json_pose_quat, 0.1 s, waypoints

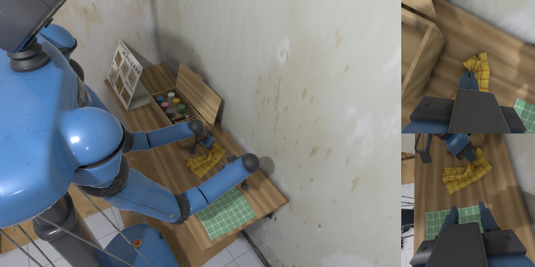R 546 -59 928, 0 60 -80, 100 1 0, 50. L 582 144 856, 40 10 -91, 25 -97 0, 2. Base. Camera 78 -659 1900, 35 62 -71, 87 -50 -1
{"right": {"position": [0.546, -0.059, 0.928], "rotation": [0.224, -0.668, -0.673, -0.224], "gripper": 0.050}, "left": {"position": [0.582, 0.144, 0.856], "rotation": [0.026, -0.969, -0.124, -0.212], "gripper": 0.002}, "base": [0.000, 0.000, 0.000]}

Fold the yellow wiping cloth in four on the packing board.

{"left": {"position": [0.577, 0.154, 0.843], "rotation": [0.029, -0.967, -0.122, -0.222], "gripper": 0.000}}
